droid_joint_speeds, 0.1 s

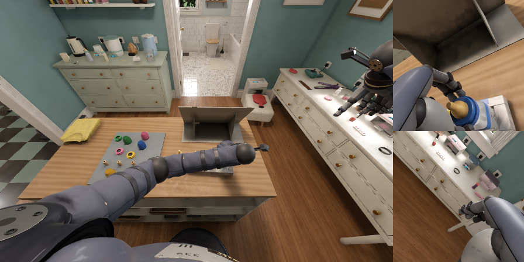R joints 103 56 -92 83 59 -100 85, 604 -453 405, 0 0 -100, 43 -90 0, 96, tips 15 -12 123, 21 106 124, 4 106 125, -13 107 122, -28 104 102. L joints 45 -1 -70 88 4 -106 90, 503 -63 130, 1 0 -100, -91 -42 -1, 41, tips 15 -17 125, 24 -73 126, 6 -72 125, -10 -43 56, -22 -42 51. Torso joints 846. Base. Camera 128 16 706, 66 14 -74, 20 -98 0

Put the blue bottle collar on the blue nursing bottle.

[0.00, 0.00, 0.00, 0.00, 0.00, 0.00, 0.00, 0.00, 0.000, 0.000, 0.000, 0.000, 0.000, 0.000, 0.000, 0.000, 0.000, 0.000, 0.000, 0.000, 0.000, 0.000, 0.000, -0.01, 0.00, -0.01, -0.01, -0.01, 0.02, 0.01, 0.73, 0.000, 0.000, 0.000, 0.000, 0.000, 0.000, 0.000, 0.000, 0.000, 0.000, 0.000, 0.000, 0.000, 0.000, 0.000, -0.001, 0.000, 0.000, 0.00]
